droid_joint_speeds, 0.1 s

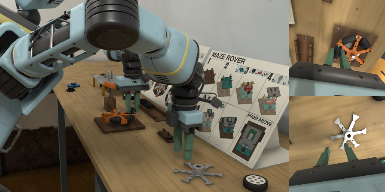R joints -13 130 28 109 111 -60 38, 487 -355 50, 0 0 -100, 0 -100 0, 46. L joints 129 18 -99 99 -84 82 -9, 481 31 54, 0 0 -100, -100 0 0, 20. Torso joints 332. Base. Camera 75 -1125 430, 35 90 -26, 93 -36 2

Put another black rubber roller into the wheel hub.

[0.00, 0.00, 0.00, 0.00, 0.00, 0.00, 0.00, 0.58, -0.03, 0.02, -0.03, 0.01, -0.04, -0.03, 0.09, 0.87, 0.000, 0.000, 0.000, 0.00]
